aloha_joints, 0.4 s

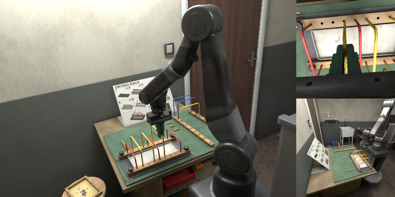R joints -28 22 108 0 50 29, 409 111 162, 1 0 -100, 1 100 0, 5. Torso joints 459. Base. Camera -362 469 690, 86 -35 -37, -41 -91 -10
[-0.489, 0.386, 1.886, -0.007, 0.865, 0.502, 0.04, 0.459, 0.000, 0.000, 0.000]

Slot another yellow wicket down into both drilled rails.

[-0.484, 0.386, 1.886, -0.008, 0.864, 0.498, 0.00, 0.459, 0.000, 0.000, 0.000]
